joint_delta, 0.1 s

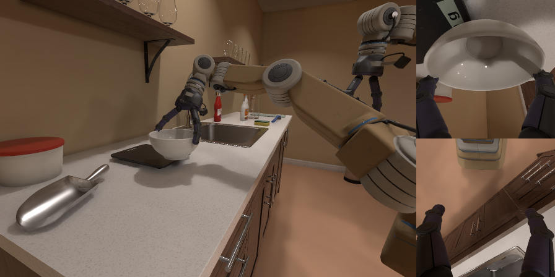R joints 168 -18 -129 59 26 96 168, 279 55 1095, 0 0 -100, 0 100 0, 126, tips 0 -74 146, 0 74 147. L joints 129 2 136 42 -43 92 140, 432 569 1009, -32 46 -83, -83 -55 1, 126, tips 0 80 142, 0 -80 142. Torso joints 311. Camera -121 669 1137, 91 -34 -23, -34 -94 3

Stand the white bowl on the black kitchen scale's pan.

R500501500501500500500500 L536506560533492406435500t500470508i500547509
